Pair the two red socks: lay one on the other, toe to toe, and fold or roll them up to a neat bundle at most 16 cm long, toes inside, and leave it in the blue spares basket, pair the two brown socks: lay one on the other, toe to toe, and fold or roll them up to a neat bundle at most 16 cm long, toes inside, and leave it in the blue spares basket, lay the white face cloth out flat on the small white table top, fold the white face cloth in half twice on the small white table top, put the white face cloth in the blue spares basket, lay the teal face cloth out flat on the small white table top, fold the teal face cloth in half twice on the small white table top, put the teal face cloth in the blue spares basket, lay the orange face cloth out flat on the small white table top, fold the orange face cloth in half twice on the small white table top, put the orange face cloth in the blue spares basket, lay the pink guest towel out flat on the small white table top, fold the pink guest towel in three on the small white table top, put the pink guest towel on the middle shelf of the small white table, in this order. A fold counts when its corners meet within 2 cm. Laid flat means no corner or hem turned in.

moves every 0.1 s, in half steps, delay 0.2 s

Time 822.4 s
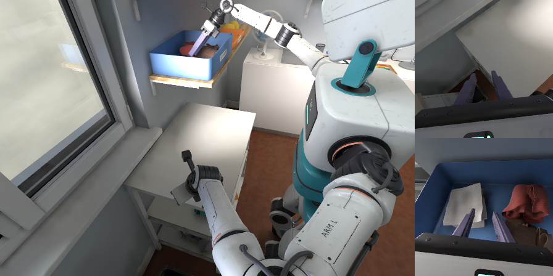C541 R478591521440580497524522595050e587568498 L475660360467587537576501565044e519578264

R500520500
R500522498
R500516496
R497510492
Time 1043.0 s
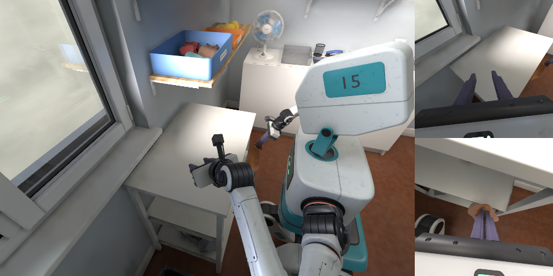C541 R574723490458590510514496599004e668624485 L490632371463565566587499550045e535618256

R500462500e500460500 L500462500e500460500
R500462500e500460500 L500462500e500462500
R500462500e500462500 L500462500e500462500
R500462500e500460500 L500462500e500462500
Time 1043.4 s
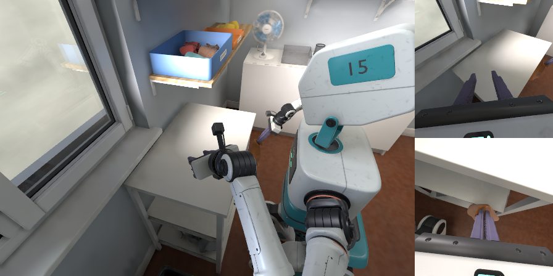C541 R574713490458590510514496599004e667613485 L490622371463565566587499550045e535607256

R500462500e500460500 L500462500e500462500
R500462500e500462500 L500462500e500462500
R500462498e502462500 L500462500e500462500
R500462498e500462500 L500462500e500462500
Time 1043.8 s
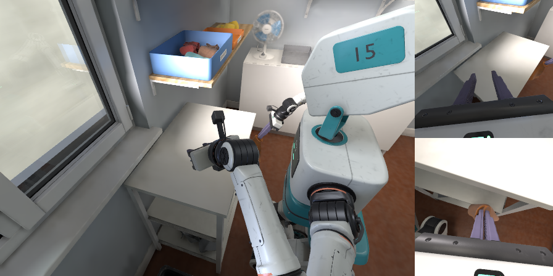C541 R574706490458590510514496599004e667607485 L490615371463565566587499550045e535601256

R500460500e500460498 L500460500e500462500
R500464500e500462500 L500464500e500464500
R500464500e500462500 L500462500e500464500
R500464500e500464500 L498464500e500464500
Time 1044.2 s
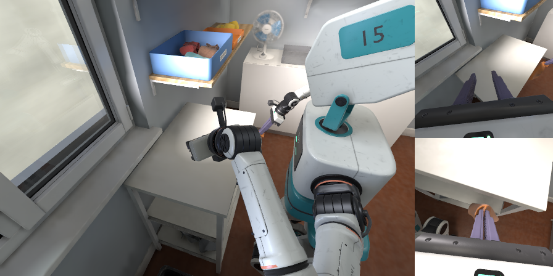C541 R574697490458590510514496599004e668598485 L490606371463565566587499550045e535592256

R500464500e500464500 L500464500e500464500
R500464500e500464500 L500464500e500464500
R500466500e500464500 L500466500e500464498
R500462500e500462500 L500464500e500462500
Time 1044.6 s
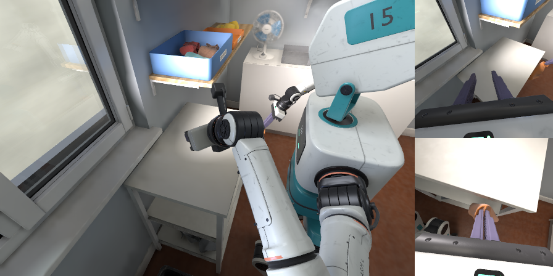C541 R574690490458590510514496599004e667590485 L490598371463565566587499550045e535584256

R500460500e500460500 L500460500e500462500
R500460500e500460500 L500460500e500462500
R500462500e500462500 L500462500e500462500
R500462500e500462500 L500464500e500462498
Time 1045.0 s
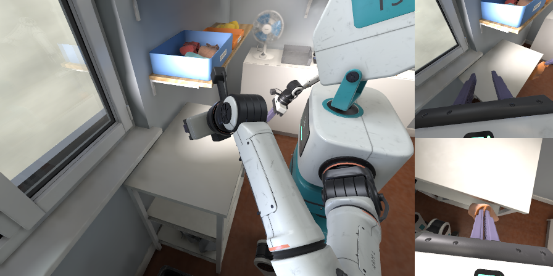C541 R574681490458590510514496599004e667582485 L490590371463565566587499550045e535576256

R500462500e500462502 L500464500e500460498
R498466500e498462504 L500464500e500460498
R498472500e497466506 L500470500e500464498
R500478500e500474502 L500478500e500474498
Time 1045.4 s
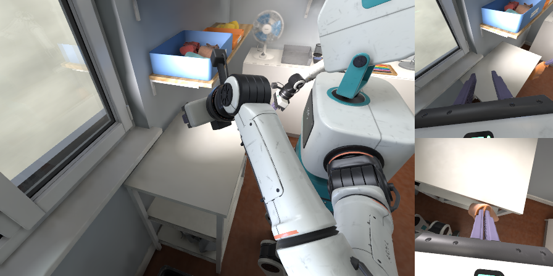C541 R574673490458590510514496599004e668574485 L490582371463565566587499550045e535567256

R500484500e500482500 L500486500e500484498
R500490500 L500492500
hold
hold
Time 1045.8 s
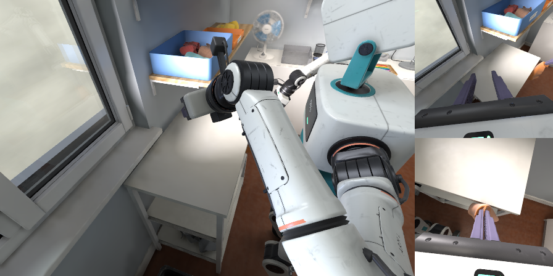C541 R574669490458590510514496599004e667568486 L490577371463565566587499550045e535561256

hold
hold
hold
hold
R479496506500500504500 L500502500
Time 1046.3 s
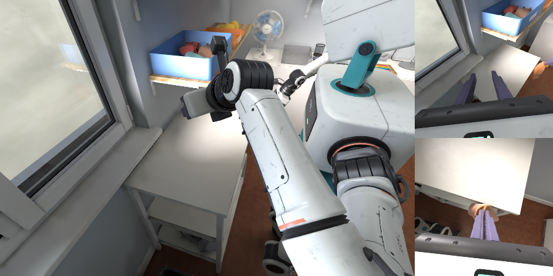C541 R574668490458590510514496599004e667568485 L490577371463565566587499550045e535561256

R459492512499500506500 L500508500
R440488518501500506500 L498512500
R429484523501500506500 L500514500498500500500
R425478526501500506500 L500516500
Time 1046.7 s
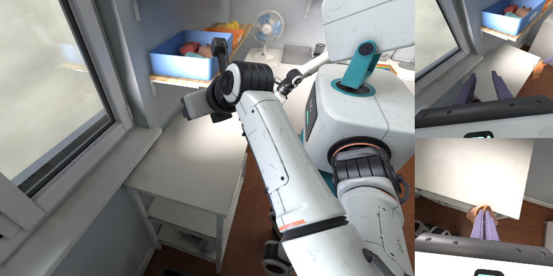C541 R568667492456589509515497599004e665570488 L490578371463565566587499550045e535561256

R425472524501500506500 L500520500
R427462520501500506500 L502524500500502500500
R432454513501500506500 L502526502
R440452496 L500528502500502500500
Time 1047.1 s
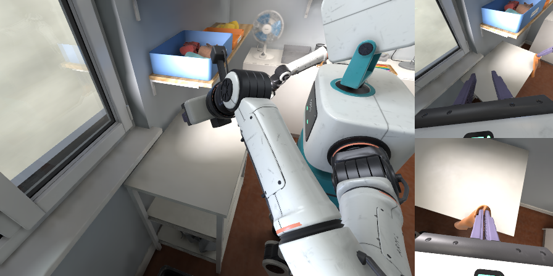C541 R552662497452587510515497599004e657577495 L490582371463566565587499550045e535563255

R446452476502500504500 L500530504500502500500
R450454458502500504500 L499528506500502500500
R455456449 L502526504500502500500
R460460445500500502500 L502522504502502500500
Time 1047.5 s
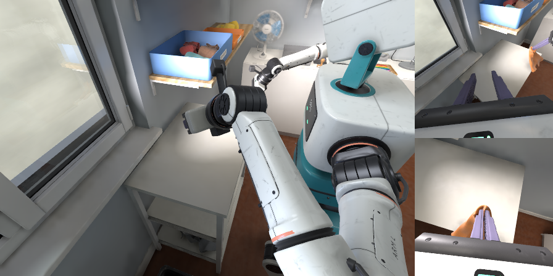C541 R539652495450586511515496599004e650582500 L490589372464566566588500548045e534565255

R462460442 L501520506502502500500
R460460439500502502500 L503522508
R456460439 L505524509
R458462439e416518513 L503522508500502500500
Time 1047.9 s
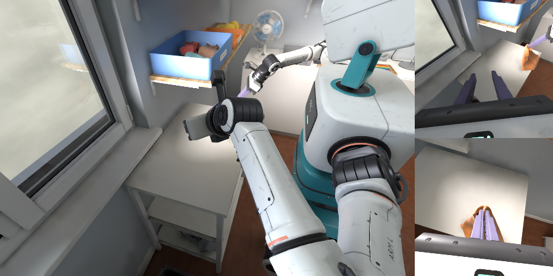C541 R530642482449585511516496599004e639587504 L490594373465565567588499547045e534567254

R462464438500502502500e411514505 L503522508
R464460438e409512500 L503524508502502502500
R464458440500502500500 L505524509e500502500
R460456443500504500500 L505526507
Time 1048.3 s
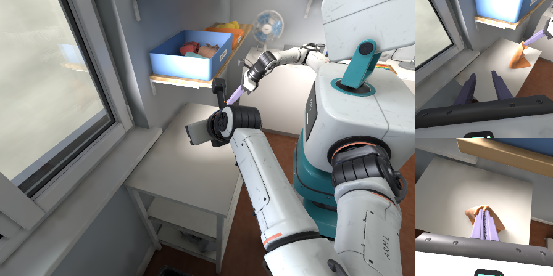C541 R520633467448585512518496598004e616593507 L491600375465565568589500546045e533568255

R460456445500506500500 L505526509
R459456447498508500500 L505528511
R459454449498510500500 L505528511500502500500
R461452450498514500500 L507528511
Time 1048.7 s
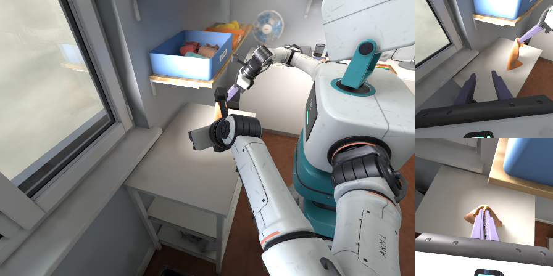C541 R512624457449585514521496598004e599593504 L492605377465564568589500546045e532568255

R463452450496516500500 L505530513
R465454452496518498500e424452454 L504528515502500500500
R465454452496520498500e437426451 L504528517
R461452452494524499500e447418448 L506530519502502500500
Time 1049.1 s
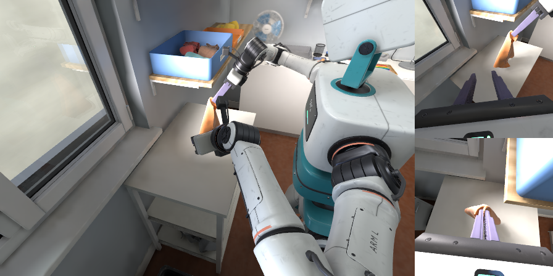C541 R504614446452586517532499595004e578588496 L493611380466564569589500545045e530569257

R461452456492526499500e454422443 L508532521
R462452462492530499500e464422442 L510536523
R469456469492532499500e474422441 L510542523
R476460475492534499500e482434446 L508540523
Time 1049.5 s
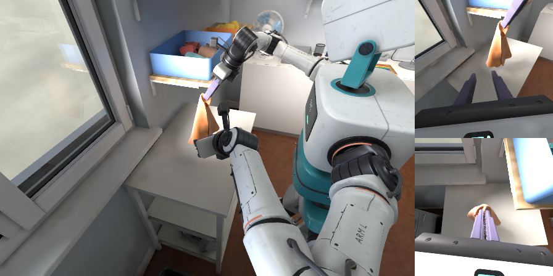C541 R494602435458588523552502585004e563567481 L495619385466564569590499544045e525569261

R482466482492534499500e487448452 L507536525502500502500
R485472486492532499500e491456457 L509536525
R489476489492532499500e496458459 L510534521502500500500
R493478491492534501500e498462462 L508530519
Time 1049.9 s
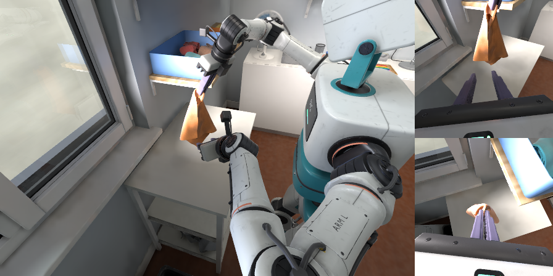C541 R490596431465590527570505571004e560557473 L497627390466563570590500544045e520570266

R495482493492534501500e496474465 L508528519502500500500
R496486496492526499500e495484473 L506522517
R496492498494518499500e498488482 L505516513
R498496500498510500500e501490490 L501508506
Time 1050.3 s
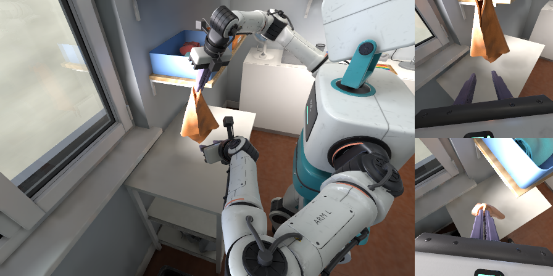C541 R489591430473592529586509550004e559548463 L499634394466562571590499544045e514575272

R500498500 L502502502
hold
hold
hold
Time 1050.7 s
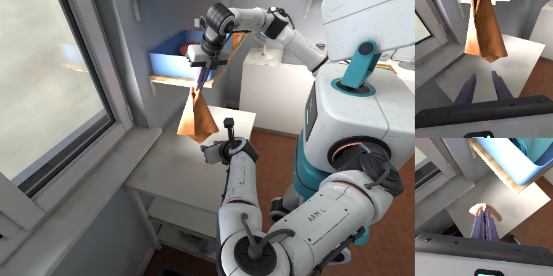C541 R489590430475592529588510546004e559547461 L499635395466562571590499544045e513576273

hold
hold
hold
hold
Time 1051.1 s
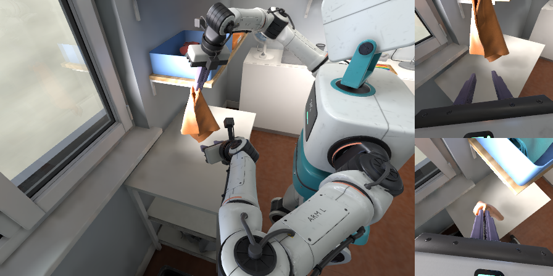C541 R489590430475592529588510546004e559547461 L499635395466562571590499544045e513576273

hold
hold
hold
hold
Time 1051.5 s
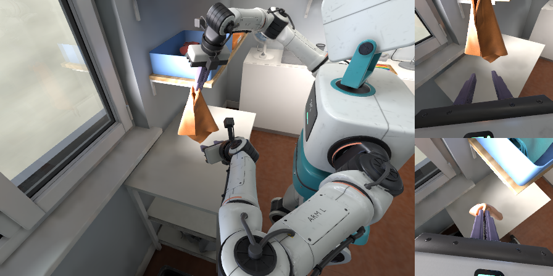C541 R489590430475592529588510546004e559547461 L499635395466562571590499544045e513576273

hold
hold
hold
hold
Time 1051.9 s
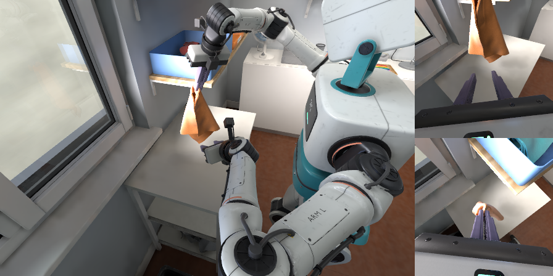C541 R489590430475592529588510546004e559547461 L499635395466562571590499544045e513576273

hold
hold
hold
hold
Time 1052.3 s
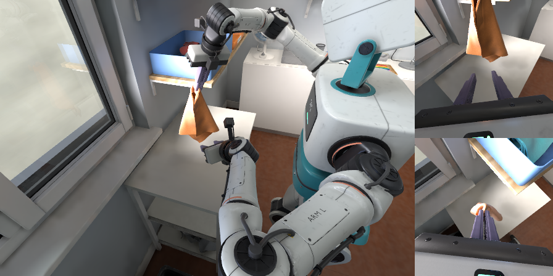C541 R489590430475592529588510546004e559547461 L499635395466562571590499544045e513576273

hold
hold
hold
hold
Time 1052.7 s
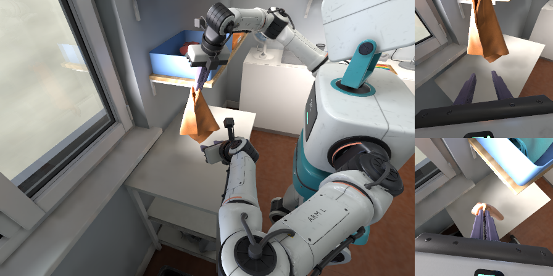C541 R489590430475592529588510546004e559547461 L499635395466562571590499544045e513576273

hold
hold
hold
hold
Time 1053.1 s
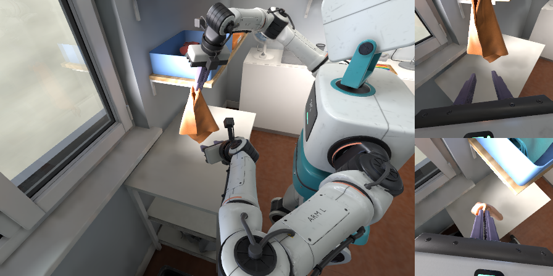C541 R489590430475592529588510546004e559547461 L499635395466562571590499544045e513576273

hold
hold
hold
hold
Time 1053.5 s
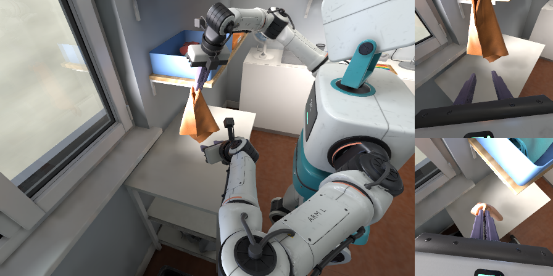C541 R489590430475592529588510546004e559547461 L499635395466562571590499544045e513576273

hold
L496508516498492500503
L492514535498482500497e459506564
L490518551496472498500e447508601
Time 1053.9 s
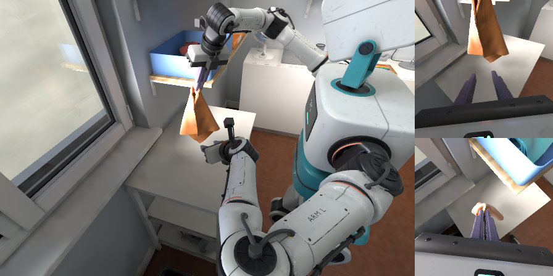C541 R489590430475592529588510546004e559547461 L499635395465562570589499545045e513576273

L490518557496468498495e449514617
L491518549498472500500e463514603
L492512535500480500500
L496506518500490500500
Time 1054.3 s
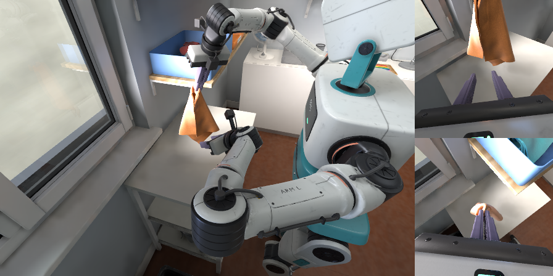C541 R489591430475592529588509546004e559547461 L497639407453564560578499562040e503578293

L500502504
hold
hold
hold
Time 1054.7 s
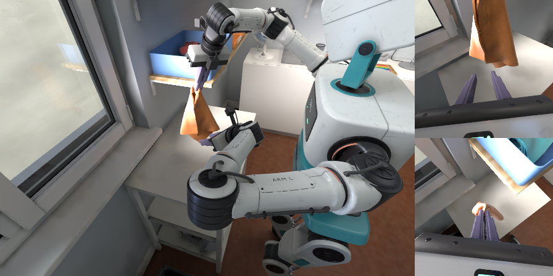C541 R489590430475592529588510546004e559547461 L496641410449564557574500567041e501580303

hold
hold
hold
hold
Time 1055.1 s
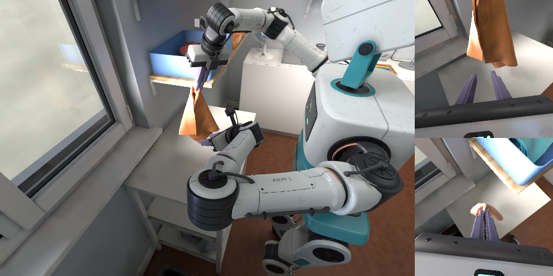C541 R489590430475592529588510546004e559547461 L496641410449564557574500567041e501580303

hold
hold
hold
hold
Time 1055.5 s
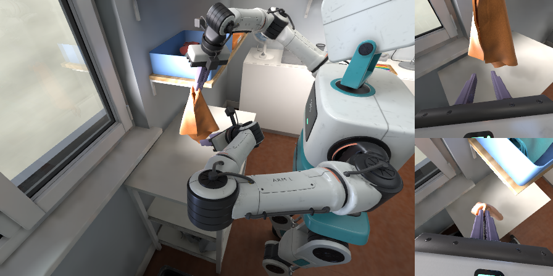C541 R489590430475592529588510546004e559547461 L496641410449564557574500567041e501580303

hold
hold
hold
hold
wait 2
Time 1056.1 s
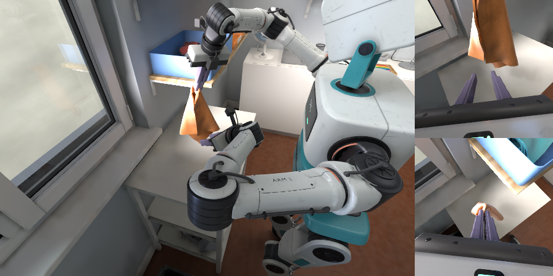C541 R489590430475592529588510546004e559547461 L496641410449564557574500567041e501580303

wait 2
L498502504500492500503
L495502508500482500496
L493504513500474500500
L490504517500470500494
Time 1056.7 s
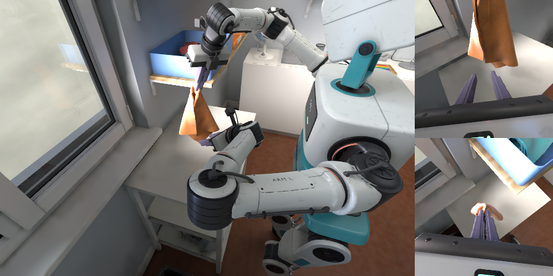C541 R489590429475592529588510546004e559547461 L496641410447564556572500569041e500580304

L490504517500468500500e499510580
L490504515500466500500e503508581
L492504515500466500500e508512579
L494506515500468500495e510512574
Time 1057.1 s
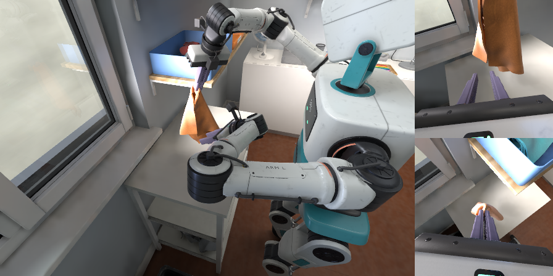C541 R489591430475592529588509546004e559547461 L494642414437565543556499583035e499583319

L494508515500468500500e514512572
L494506515500468502500e518504572
L494506515500468502500e523490571
L493506513500468500497e525480565
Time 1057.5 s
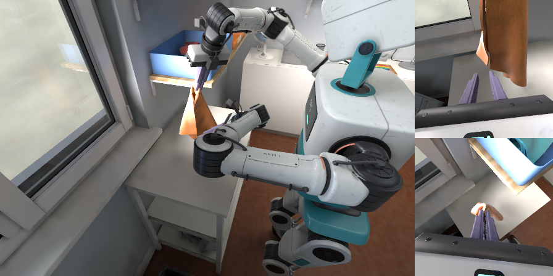C541 R489590430475592529588509546004e559547461 L492643418427565523530499595030e503585340

L495504512500474500507e524486555
L499500508500482500500e516490534
hold
L500500500500498500500
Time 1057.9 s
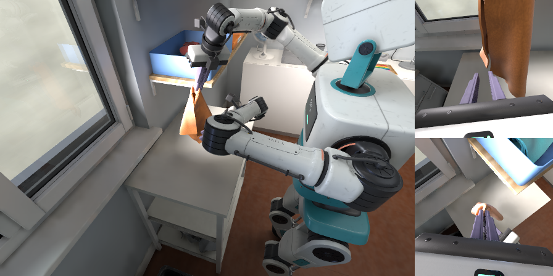C541 R489591430475592529588509546004e559547461 L490644420424564508510500599027e507582350

hold
hold
hold
hold
hold
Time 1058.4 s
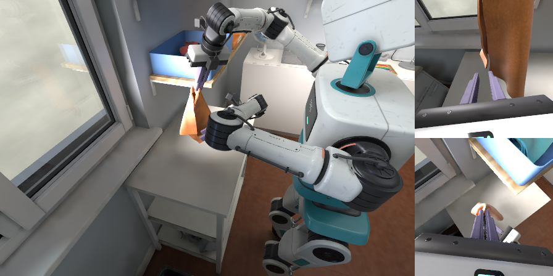C541 R489590430475592529588510546004e559547461 L490644421424564505507500600027e508582352

L492502501
L483504504
L475504505
L471504505500500500504
L467504505
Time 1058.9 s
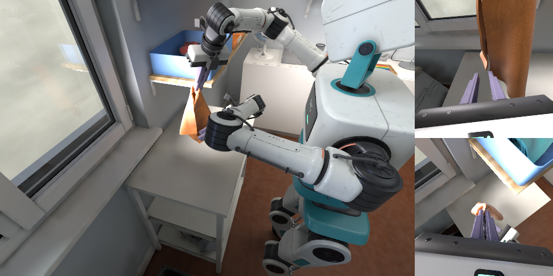C541 R489590430475592529588510546004e559547461 L488645421424564505507500600027e508582352

L467502505
L467500505
L469500505500500500503
L475500503
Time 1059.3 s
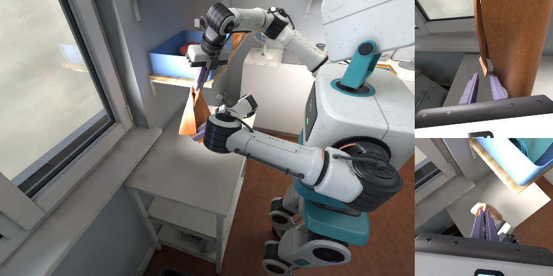C541 R489590430475592529588510546004e559547461 L481645422424564505506500600031e508583350

L484500502
L492500501
hold
hold
